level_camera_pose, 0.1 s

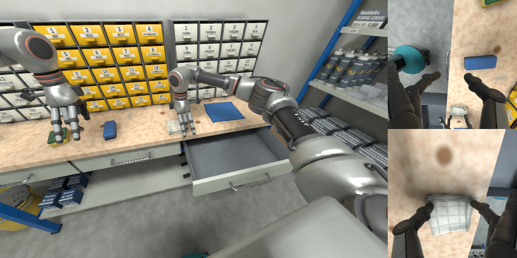R -58 426 526, 0 100 -1, 37 -1 -93, 73, tips 0 -47 145, 23 102 129, 0 44 147, -23 103 129. L -407 295 373, 0 100 0, -24 0 97, 46, tips 0 33 145, 23 -102 129, 0 -31 147, -23 -103 129. Base. Camera 1309, 0 66 75, 100 0 0
R485606382500600499537499407073t500500500i500500500m500500500r500500500 L398574343500600500476500597046t500500500i500500500m500500500r500500500 B500500500

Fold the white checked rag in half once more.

R485605382502600495537495407073t500500499m500501500 Lr500501500
